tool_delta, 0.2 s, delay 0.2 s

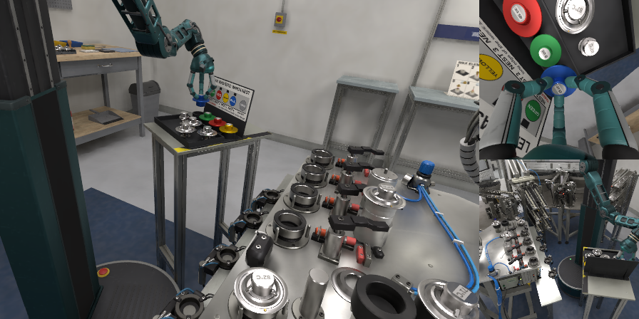R -129 276 1139, 0 100 0, -92 0 39, 23, tips 0 -20 151, 17 10 151, -16 10 151. Base. Camera 338, 4 43 90, 100 -10 0

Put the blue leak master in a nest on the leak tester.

R562421484500501500485t500518491i477486486m521487487 B500500500
